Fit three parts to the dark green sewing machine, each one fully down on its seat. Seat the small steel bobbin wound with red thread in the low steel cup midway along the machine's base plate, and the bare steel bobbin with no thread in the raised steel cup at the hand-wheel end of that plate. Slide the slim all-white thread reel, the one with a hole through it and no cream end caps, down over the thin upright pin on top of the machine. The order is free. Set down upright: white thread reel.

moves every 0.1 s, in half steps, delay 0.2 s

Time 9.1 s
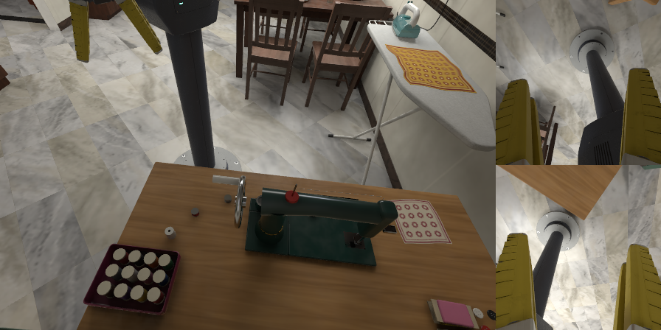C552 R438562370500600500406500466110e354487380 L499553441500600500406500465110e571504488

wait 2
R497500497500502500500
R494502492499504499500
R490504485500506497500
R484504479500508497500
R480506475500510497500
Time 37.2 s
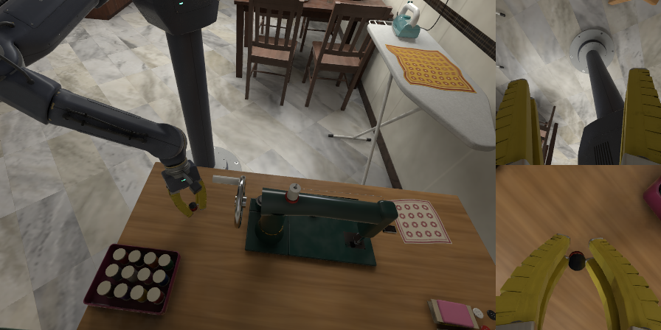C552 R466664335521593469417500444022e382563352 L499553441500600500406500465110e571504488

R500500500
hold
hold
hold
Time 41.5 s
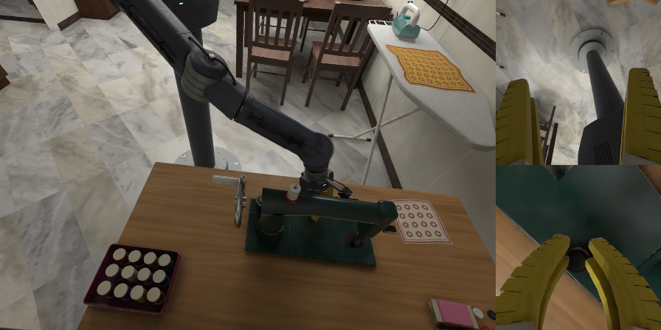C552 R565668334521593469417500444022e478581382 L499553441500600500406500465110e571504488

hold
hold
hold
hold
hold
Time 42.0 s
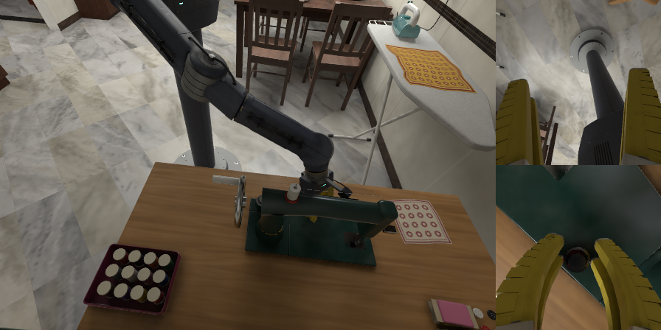C552 R565668334521593469417500444036e478581382 L499553441500600500406500465110e571504488

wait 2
R499486501
R497468506500500500537
R492442511499500499500
R483428523496500499500e451450441
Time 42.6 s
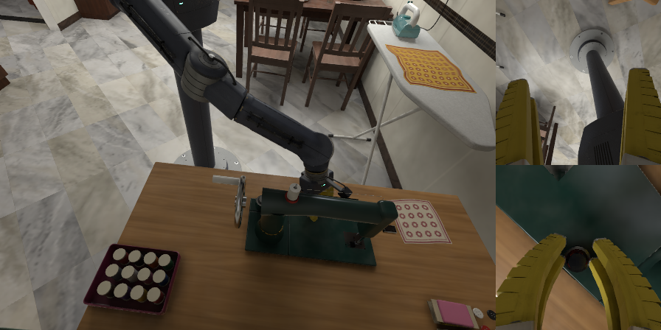C552 R565668335521593469417500444033e478580381 L499553441500600500406500465110e571504488

R474430536491500494500e440450436
R467444549487500490500
R468462544487500490500
R477474533490500493500
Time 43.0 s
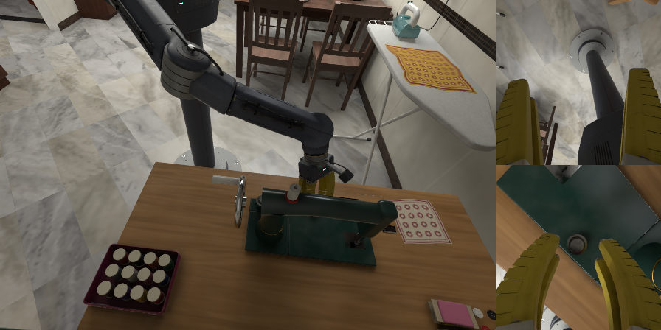C552 R562656338522592466417500445050e468570370 L499553441500600500406500465110e571504488

R488488519
R496496507
hold
R500500500500500500500
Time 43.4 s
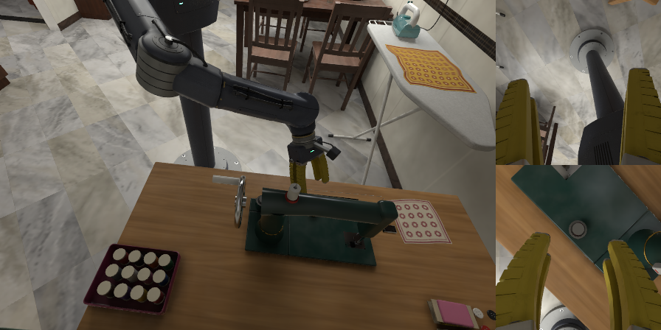C552 R557648346528587458417500444071e460565364 L499553441500600500406500465110e571504488

R500500500
hold
hold
hold
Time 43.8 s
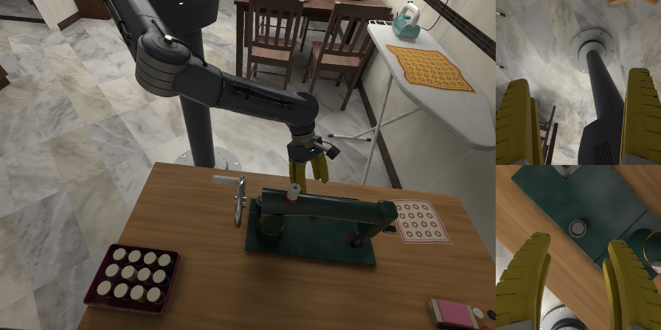C552 R557648347528587458417500445071e460565364 L499553441500600500406500465110e571504488

hold
hold
hold
hold
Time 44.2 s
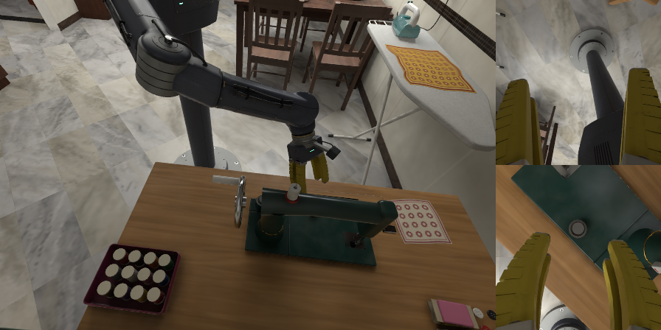C552 R557648346528587458417500445071e461565364 L499553441500600500406500465110e571504488

hold
hold
hold
hold
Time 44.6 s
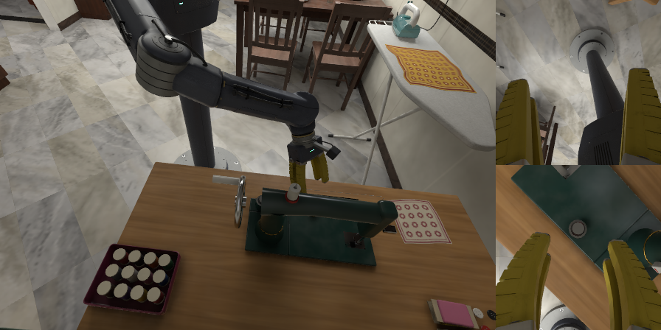C552 R557648346528587458417500445071e461565364 L499553441500600500406500465110e571504488

done
